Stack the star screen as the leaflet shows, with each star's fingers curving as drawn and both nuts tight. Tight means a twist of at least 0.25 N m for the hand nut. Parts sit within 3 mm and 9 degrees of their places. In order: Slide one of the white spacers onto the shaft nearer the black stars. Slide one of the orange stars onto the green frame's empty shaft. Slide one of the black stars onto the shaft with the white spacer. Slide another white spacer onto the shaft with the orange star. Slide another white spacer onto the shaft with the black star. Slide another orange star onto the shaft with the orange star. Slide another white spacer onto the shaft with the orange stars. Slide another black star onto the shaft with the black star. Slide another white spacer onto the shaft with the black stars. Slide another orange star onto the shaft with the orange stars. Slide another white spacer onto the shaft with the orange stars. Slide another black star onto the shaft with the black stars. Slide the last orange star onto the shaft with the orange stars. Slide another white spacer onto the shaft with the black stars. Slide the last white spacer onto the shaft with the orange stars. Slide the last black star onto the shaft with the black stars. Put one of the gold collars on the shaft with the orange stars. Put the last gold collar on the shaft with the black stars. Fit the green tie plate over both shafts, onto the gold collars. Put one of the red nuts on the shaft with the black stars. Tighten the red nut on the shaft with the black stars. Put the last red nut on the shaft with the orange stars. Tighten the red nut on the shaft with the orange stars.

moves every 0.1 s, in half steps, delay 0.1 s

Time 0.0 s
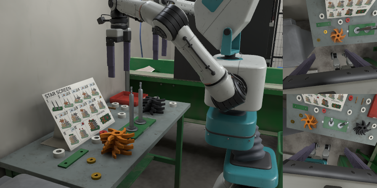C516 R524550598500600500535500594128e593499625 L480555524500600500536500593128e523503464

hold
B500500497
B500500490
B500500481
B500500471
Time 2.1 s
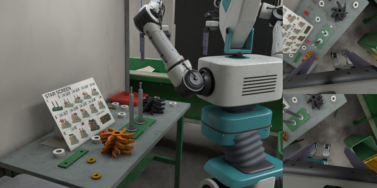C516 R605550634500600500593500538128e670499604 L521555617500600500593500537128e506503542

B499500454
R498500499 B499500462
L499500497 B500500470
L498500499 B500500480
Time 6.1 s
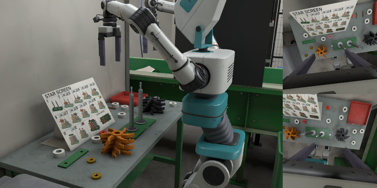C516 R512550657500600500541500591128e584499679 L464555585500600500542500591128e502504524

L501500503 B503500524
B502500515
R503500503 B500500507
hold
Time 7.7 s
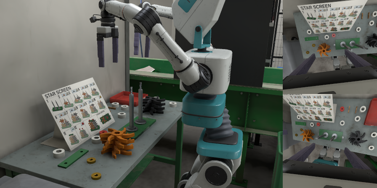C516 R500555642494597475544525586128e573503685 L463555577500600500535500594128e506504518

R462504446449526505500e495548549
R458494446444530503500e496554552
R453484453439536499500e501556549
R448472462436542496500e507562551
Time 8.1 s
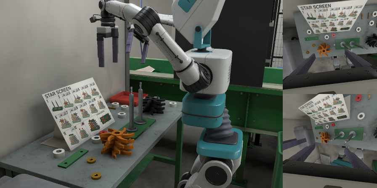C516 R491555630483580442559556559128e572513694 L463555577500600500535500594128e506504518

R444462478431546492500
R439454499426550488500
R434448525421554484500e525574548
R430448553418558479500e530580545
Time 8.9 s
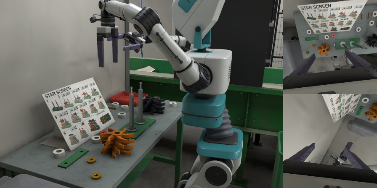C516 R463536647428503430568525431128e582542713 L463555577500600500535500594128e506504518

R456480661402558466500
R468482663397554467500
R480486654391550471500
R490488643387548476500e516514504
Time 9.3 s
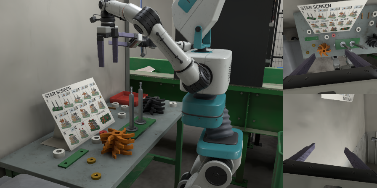C516 R454532683405487473530447420128e591551717 L463555577500600500535500594128e506504518

R497494625386542480500e506496500
R505494602388538487500e498494499
R513504581390534487500e496492499
R519516564393534489500e492486497
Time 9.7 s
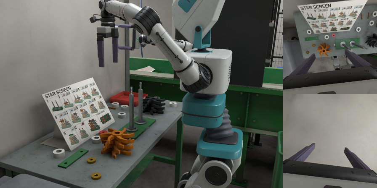C516 R454532708401496512502401488128e593552717 L463555577500600500535500594128e506503518

R525528554397534490500e492486497
R533544544400536487500e494488498
R544562537406536483500e499486497
R556574529416536480500e507488498
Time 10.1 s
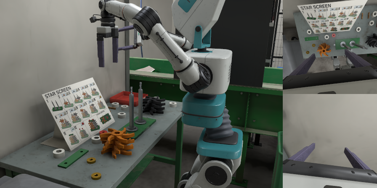C516 R461540720408524531500422562128e592549717 L463555577500600500535500594128e506503518

R563582525428534476500e517492500
R565584521439528474500e519496501
R566582518448522473500e521500501
R565578513456518473500e521504501
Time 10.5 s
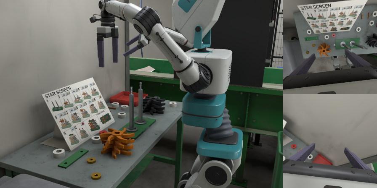C516 R475558725423556530509464593128e595548717 L463555577500600500535500594128e506504518

R563568508464516476500e521506501
R556560503467512479500e519504501
R549548501472510483500
R543538499478506485500
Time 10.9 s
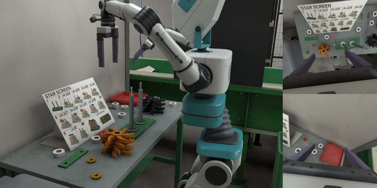C516 R488572727437575519516489598128e601549717 L463555577500600500535500594128e506504518

R533530497483504488500
R522520497488504491500
R513512498491502495500
R506506500
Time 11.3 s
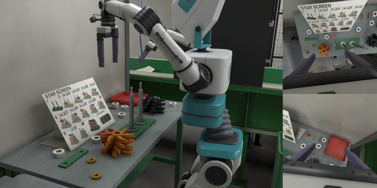C516 R495578726443581511518499598128e603551717 L463555577500600500535500594128e506504518

hold
hold
hold
L501500503
L504502508504498499500
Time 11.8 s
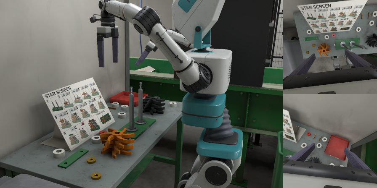C516 R495579726444582510518500598128e604551717 L463555577500600500535500594128e506504518

L506506517510496495500
L511510529515494493500
L517512542521490490500
L524512551526486486500e495508485
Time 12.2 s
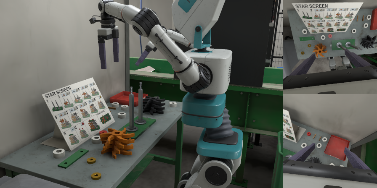C516 R495579726444582510518500598128e603551717 L465557583503600509532491594128e505505517

L527508561530482483500
L534500570535478479500
L538492578540474472500e487520472
L541480581543468464500e487520472
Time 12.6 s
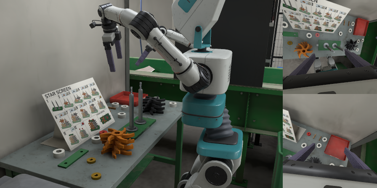C516 R495579726444582510518500598128e603551717 L471558597514593534514464592128e503507513

L542466583544464456500e486524469
L541450581544460448500e487530465
L534434576546456438500e488532462
L522420568545452429500e487536459
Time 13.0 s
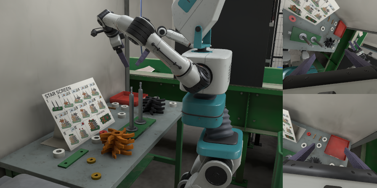C516 R495579726444582510518500598128e604551717 L480549615528568568471439574128e500512507

L507408556542450420500e488538457
L489402541540450413500
L468404523537450403500
L447414504536450394500
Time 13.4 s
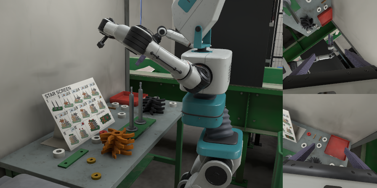C516 R495579726444582510518500598128e603551717 L480529626525525594415460534128e498520498

L431428490534452389500
L420446481528456387500
L415464477527462386500
R500500500 L415480476528464389500
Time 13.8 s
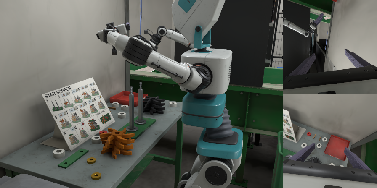C516 R495579726444582510518500598128e603551717 L465515624495491599408539499128e498528489

L417500470528466389500
L424520462528466389500e495534485
L432540454528466389500e499528485
L444554450528466393500e498528487
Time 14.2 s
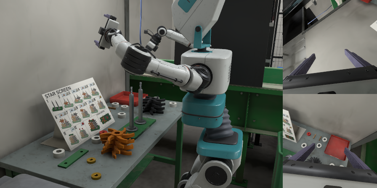C516 R495579726444582510518500598128e603551717 L447516617460491591472596497128e497535485

L456572446527466397500e500524487
L470584442526464401500e502520488
L485590441523462406500e502520488
L498594440521460414500e502520490
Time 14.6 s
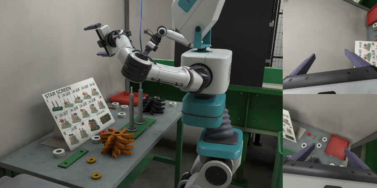C516 R495579726444582510518500598128e603551717 L439533604438515577546586520128e497541482

L512596438516460421500e503516491
L523592436512460426500e504516489
L532586435509460433500e503516491
L536580436507460441500e503514492
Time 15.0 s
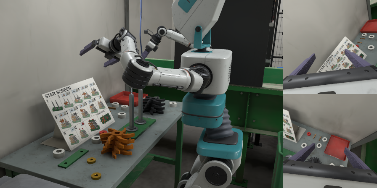C516 R495579726444582510518500598128e603551717 L443554590435545561576543549128e498545479

L540574438505460446500e502512494
L543564441502464454500e504508495
L541554445499468461500e505508493
L537546450497470467500e502508494
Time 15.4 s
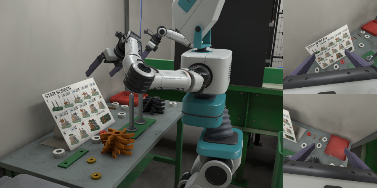C516 R495579726444582510518500598128e603551717 L452569576441567545569513572128e500549476

L533538457496474471500e501502498
L529528462496478477500e501502498
L524522468497482484500e500506500
L519516477498488489500
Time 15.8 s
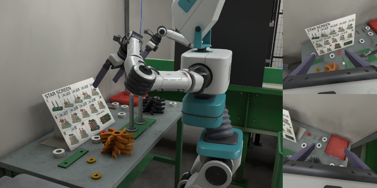C516 R495579726444582510518500598128e603551717 L459577567448579533555502583128e501550475

L511510487497492490500
L504504495
hold
hold
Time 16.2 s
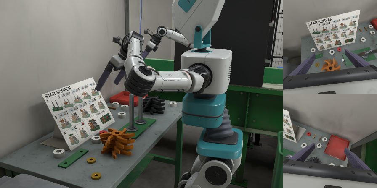C516 R495579726444582510518500598128e603551717 L461579564451582529551500586128e501550475

hold
R523514506500492500460 L478480507500510500460
R546530515500482500460 L461472509500522500460
R555552518500476500460 L473516499500530500460
R556570516500472500500 L495568483501534503500
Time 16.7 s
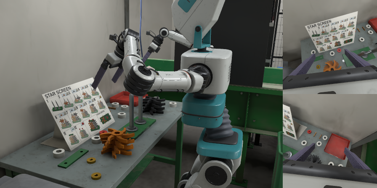C516 R500582728443582507512500599128e609554717 L457575565454582533558500582128e500550475

R553582513500470500460 L515592476501536503467
R546586513500470500473 L532596476500538500500
R540592512500470500500 L539596476500538500500
R535594510500470500500 L541594476500536500500
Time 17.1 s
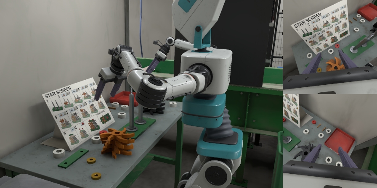C516 R512599731443582494489500599073e621560715 L460593561464582544578500563076e511559464

R531596509501470498500 L542594477500536500500
R527598508501470498500 L542592477500536500500
R521598506500470500500 L537578480500532500500
R518596504500472500500 L529560485500526500500
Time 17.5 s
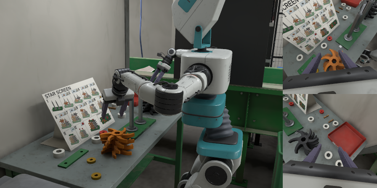C516 R519621733446582481466500594073e623562714 L469614556478582553592500539076e524561457

R514584503502476501500 L516534491500514500500
R509566503502480501500 L506512496
R506536502500488500500
R502512501
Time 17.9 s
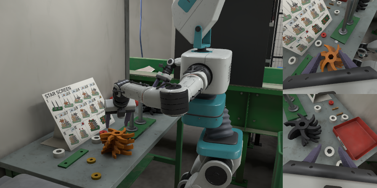C516 R522639734450582471449500586073e617563716 L473623554484582556596500527076e527561455

hold
hold
hold
R497516503
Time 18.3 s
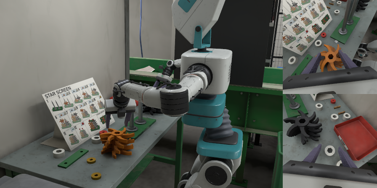C516 R522641734451582470448500585073e616563716 L473623554484582555596500527076e527561455

R494534504503498499500
R495546502
R498546499
R500534500
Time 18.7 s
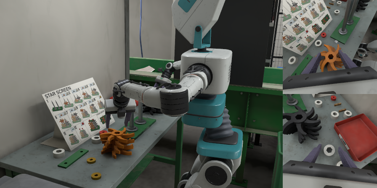C516 R521647734452582470447500585073e613564717 L473623554484582555596500527076e527561455

R500520500
hold
R500502500
hold
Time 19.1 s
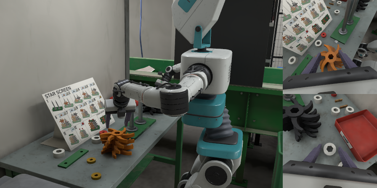C516 R521652734452582470447500585073e611565717 L473623554484582555596500527076e527561455

hold
R500500500500500500460
R500500500500500500460
R500500500500500500460
R500500500500500500460
R500500500500500500490
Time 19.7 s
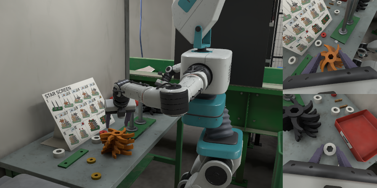C516 R521652734452582470447500585050e611565717 L473623554484582555596500527076e527561455

R500500500498500499490
R500496500498500499490
R495472496
R488442491502498501500
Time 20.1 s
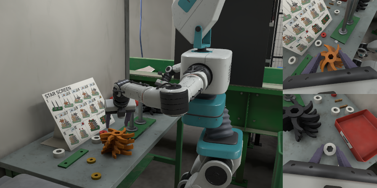C516 R521652734452582470447500585050e611565717 L473623554484582555596500527076e527561455

R480422478500496500500
R473412463498494499500
R471414451500492500500
R470418442499492502500
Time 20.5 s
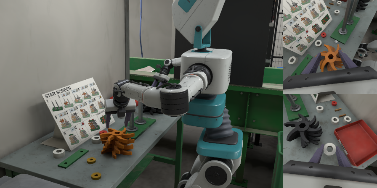C516 R517636729453582469445500583050e614563716 L473623554484582555596500527076e527561455

R470422436499492502500
R470426431498490499500
R470430425498490499500
R471434421500492500500
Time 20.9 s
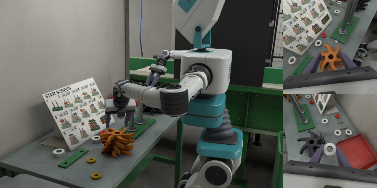C516 R511619715454582466440500580050e613561717 L473623554484582555596500527076e527561455

R472438420500492500500e478482503
R473440418498492499500e471480502
R474444414497492501500e470480502
R477448411497492501500 L500500500
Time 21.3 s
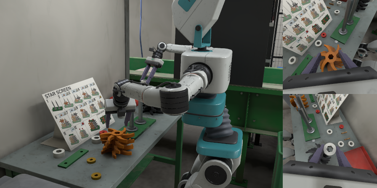C516 R504605698457583463435500576050e608557717 L473623554484582555596500527076e527561455

R480448410500492500500
R480454408500492500500
R484458405499492502500
R487462402497492501500
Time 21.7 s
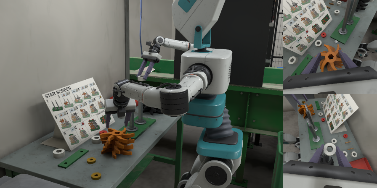C516 R500593677459583461431500572050e600553717 L473623554484582555596500527076e527561455

R489466400498492499500e453472494
R493472397498492499500e452470491
R499478397500492500500e455472490
R505484400499492502500e454472485
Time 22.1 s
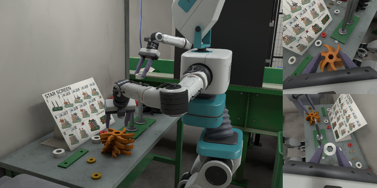C516 R497586655461582458427500568050e589547716 L473623554484582555596500527076e527561455

R509492412497492501500
R510498431498494499500
R505500462
hold
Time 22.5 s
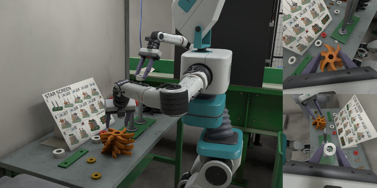C516 R499584636463582457423500564050e580542713 L473623554484582555596500527076e527561455

hold
hold
R500500500
R500504500 L500504500
